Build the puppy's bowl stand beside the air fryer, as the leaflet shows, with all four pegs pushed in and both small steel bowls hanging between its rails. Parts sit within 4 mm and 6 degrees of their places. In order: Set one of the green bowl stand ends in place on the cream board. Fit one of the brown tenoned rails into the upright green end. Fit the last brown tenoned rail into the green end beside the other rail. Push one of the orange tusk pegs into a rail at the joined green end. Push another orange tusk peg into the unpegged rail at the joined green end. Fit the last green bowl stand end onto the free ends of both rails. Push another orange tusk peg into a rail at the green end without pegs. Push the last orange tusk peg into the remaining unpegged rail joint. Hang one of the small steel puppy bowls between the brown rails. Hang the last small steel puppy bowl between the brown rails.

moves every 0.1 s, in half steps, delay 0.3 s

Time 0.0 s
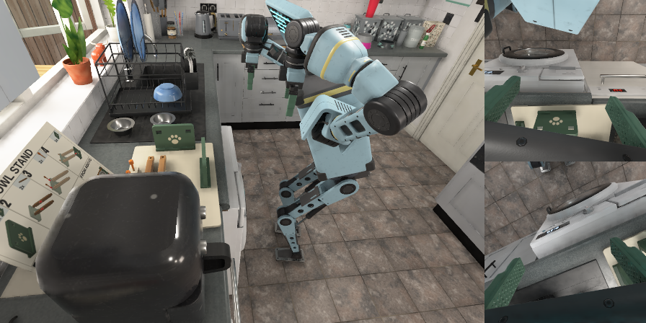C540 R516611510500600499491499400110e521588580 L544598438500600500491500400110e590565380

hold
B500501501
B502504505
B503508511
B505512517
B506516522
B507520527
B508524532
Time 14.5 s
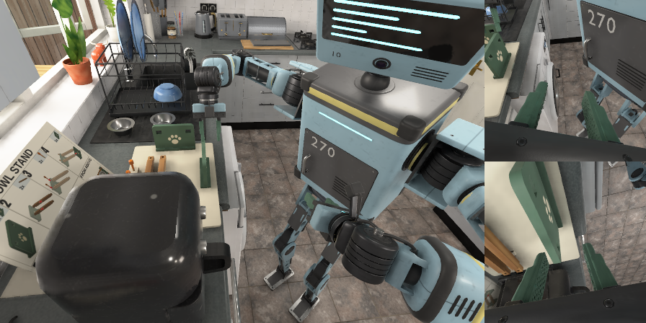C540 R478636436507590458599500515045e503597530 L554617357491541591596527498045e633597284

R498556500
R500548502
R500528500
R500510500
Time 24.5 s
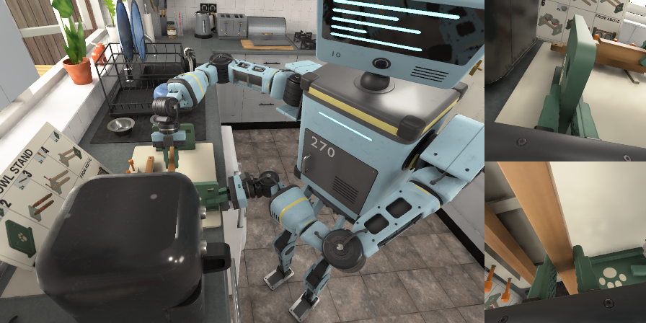C540 R447656422506590458599500516022e484596508 L480664392404522484483500599014e575646337

R577496513
R575498511
R566500509
R553500508
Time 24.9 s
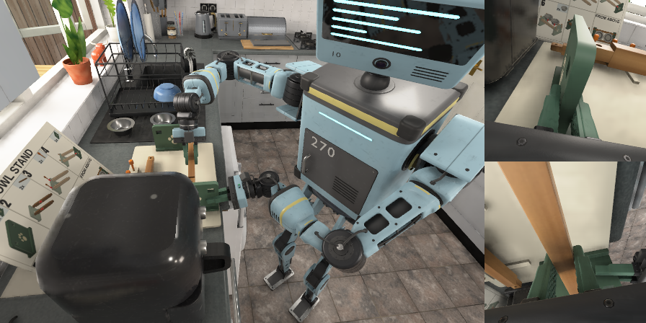C540 R464654425507590457599500516022e491596518 L480664392404522484483500599014e575646337

R530500505
hold
hold
hold
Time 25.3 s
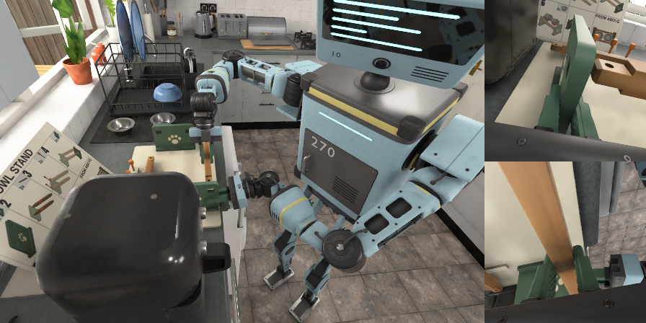C540 R477654427507590457599500516022e496597524 L480664392404522484483500599014e575646337

hold
R501500496
R500500492
R501502487502502500500
R501500487
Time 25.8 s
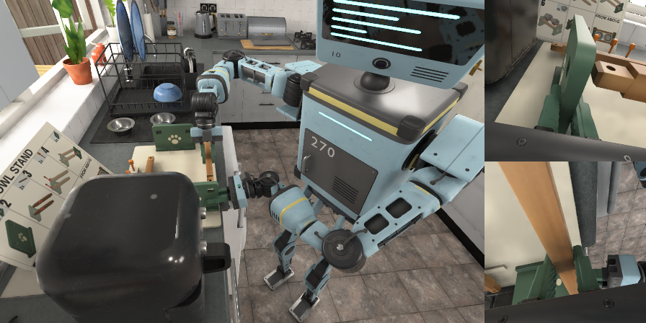C540 R478654427507590457599500517022e497597524 L480664392404522484483500599014e575646337

R502500489500500500500
R502500489
R502500489
R502498489
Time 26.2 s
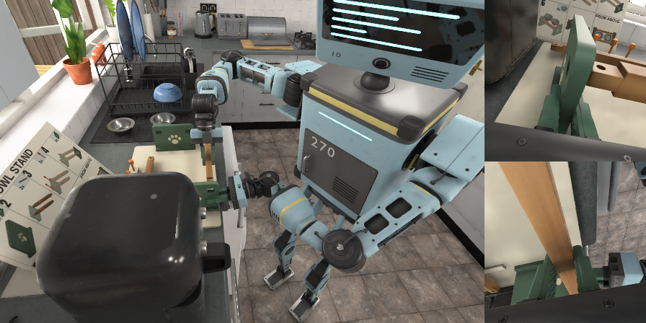C540 R478654425507590457599500516022e495597522 L480664392404522484483500599014e575646337

R502498489
R501500487
R503500487
R502500489
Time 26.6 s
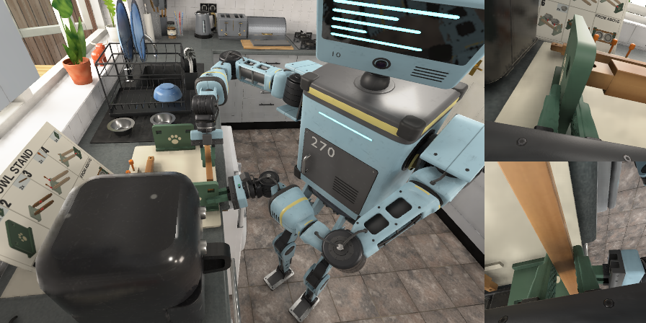C540 R478654423507590457599500516022e493597521 L480664392404522484483500599014e575646337

R502498489
R501498487e491492490
R501500487e491490490
R502500489498500500500
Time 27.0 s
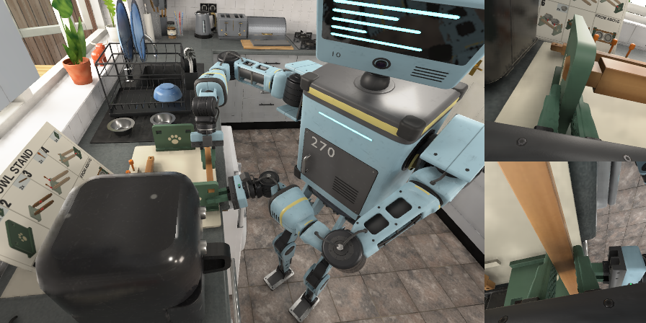C540 R479654420507590457599500516022e492597519 L480664392404522484483500599014e575646337

R502504491494500499500
R502508491491500498500
R501508494491500498500
R501504496
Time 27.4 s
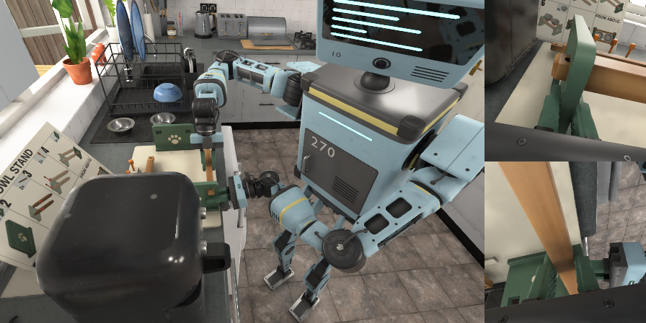C540 R479654418507590457599500516022e490596517 L480664392404522484483500599014e575646337

hold
hold
R500500500
hold
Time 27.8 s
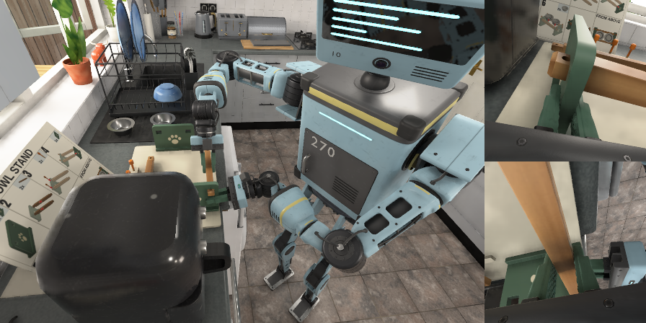C540 R479656417508587452599500516022e491596518 L480664392404522484483500599014e575646337

hold
hold
R500500500500500500516
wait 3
R500496500
